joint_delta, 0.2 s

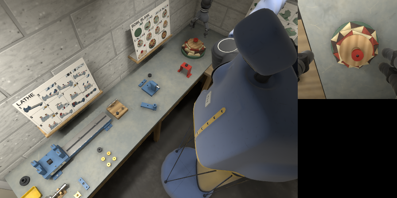R joints 72 131 -94 102 -70 7 110, 62 -943 1127, 0 -1 -100, 67 -74 1, 122, tips 0 -73 177, 15 72 179, -15 72 179. Torso joints 917. Base. Camera 370 380 2106, 4 -53 -84, -100 -8 0

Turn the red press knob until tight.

R458509519530521522527511t500496500i500504500m500504500 T498
